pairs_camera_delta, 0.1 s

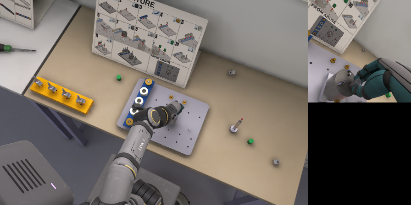R 66 43 1099, 7 34 94, 78 -61 16, 11, tips 10 33 104, 19 57 106, 5 55 107. Base. Camera 1126, 1 -38 -93

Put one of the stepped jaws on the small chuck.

position x=+0 y=+1 z=+2 rotation rx=+0.0 ry=+0.3 rz=-0.1 grip=-11 thumb thumb_x=+0 thumb_y=+10 thumb_z=-3 index index_x=+0 index_y=-2 index_z=+0 middle middle_x=+0 middle_y=-8 middle_z=-3 | base forward=+0 left=+0 turn_left=+0.0
